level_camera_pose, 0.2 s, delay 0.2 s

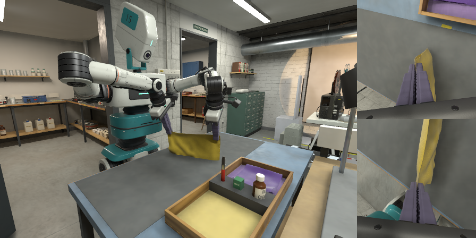R -49 238 843, 22 90 38, -36 44 -82, 2. L 168 238 745, 15 90 42, -37 44 -82, 2. Base. Camera 364, 0 20 98, 100 1 0
R488559461522590538464544418002 L542559436515590542463544418002 B500500500

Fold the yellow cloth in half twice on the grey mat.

R485563454523589540464546419003 L539564430516589543463546419003
